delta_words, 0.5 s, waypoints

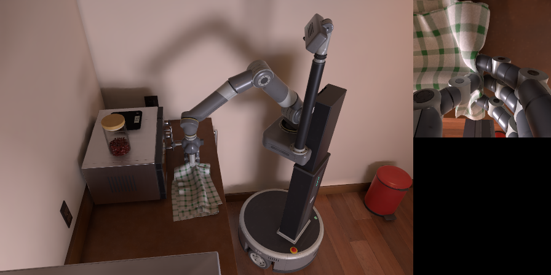R -94 1177 1214, 0 100 0, -9 0 100, 1, tips 0 -15 175, 30 -1 176, 0 9 179, -30 -1 175. Camera 2166, -1 64 77, 100 1 0

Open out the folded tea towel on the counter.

R right 1 down 10 away 8 close 1t500508497i500499500m500490496r500499500
